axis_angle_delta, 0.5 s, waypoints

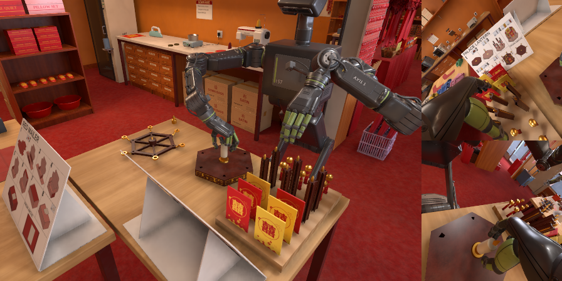R 472 -53 71, 1 0 -100, -53 85 0, 45, tips 15 17 124, 23 77 126, 7 77 125, -10 40 66, -22 39 59. L 460 218 239, 0 0 -100, -100 0 0, 96, tips 15 12 123, 21 -106 124, 4 -106 125, -13 -107 122, -28 -104 102. Base. Camera 1169 531 626, -63 -59 -50, -68 73 0

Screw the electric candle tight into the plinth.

right position: -0.1 0.1 0.0; rotation: -0.01 0.00 1.00 58.7; gripper: 4.5; thumb: 0.0 0.0 0.0; index: 0.0 0.0 0.0; middle: 0.0 0.0 0.0; little: 0.0 0.0 0.0
left position: 0.0 0.1 0.0
base: 0.0 0.0 0.0
